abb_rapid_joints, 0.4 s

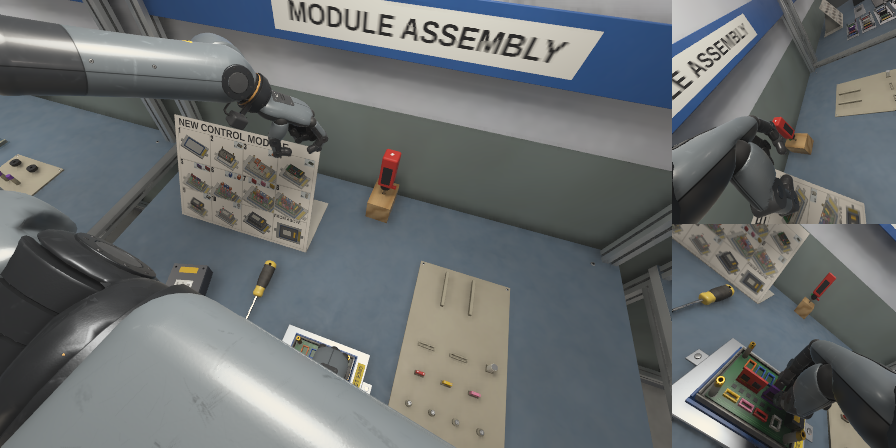R joints -17 14 -84 99 -54 -73 82, 187 105 922, 5 2 -100, 99 14 5, 0, tips 16 38 124, 24 54 125, 6 55 124, -14 43 56. L joints 14 110 -26 126 110 -33 -16, 488 330 1193, 0 0 -100, -76 65 0, 16, tips 18 -24 108, 26 -69 109, 6 -44 75, -13 -40 67. Torso joints 876. Base. Head 29 56. Camera 113 35 1619, 49 27 -83, 48 -88 0
T_ROB_R: MoveAbsJ [-17.0,13.9,-84.1,98.8,-54.4,-72.7,81.8], vmax, fine, tool0;
T_ROB_R: g_MoveTo 0.0;
T_ROB_R: Set_thumb [16.0,38.3,123.7];
T_ROB_R: Set_index [24.1,54.0,125.0];
T_ROB_R: Set_middle [5.6,54.5,124.1];
T_ROB_R: Set_ring [-13.5,42.7,56.4];
T_ROB_L: MoveAbsJ [14.1,109.7,-25.7,125.7,110.4,-33.5,-15.7], vmax, fine, tool0;
T_ROB_L: g_MoveTo 16.4;
T_ROB_L: Set_thumb [17.7,-23.7,107.7];
T_ROB_L: Set_index [26.0,-69.2,109.2];
T_ROB_L: Set_middle [5.6,-43.9,74.7];
T_ROB_L: Set_ring [-13.1,-40.3,66.9];
Set_torso [875.8];
Set_base [0.0,0.0,0.0];
Set_head [28.9,55.7];

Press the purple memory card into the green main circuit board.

T_ROB_R: MoveAbsJ [-17.0,13.8,-84.1,98.6,-54.4,-72.7,81.9], vmax, fine, tool0;
T_ROB_R: g_MoveTo 9.8;
T_ROB_R: Set_thumb [16.0,32.3,123.6];
T_ROB_R: Set_index [25.2,63.3,125.1];
T_ROB_R: Set_middle [5.6,61.6,124.2];
T_ROB_R: Set_ring [-13.5,41.7,58.4];
T_ROB_L: MoveAbsJ [14.1,109.7,-25.7,125.6,110.3,-33.5,-15.7], vmax, fine, tool0;
T_ROB_L: g_MoveTo 16.5;
T_ROB_L: Set_thumb [17.8,-23.3,107.7];
T_ROB_L: Set_index [25.6,-68.6,109.6];
T_ROB_L: Set_middle [5.6,-43.9,74.8];
T_ROB_L: Set_ring [-13.1,-40.2,67.0];
Set_base [-0.2,0.0,0.0];
Set_head [28.8,55.7];
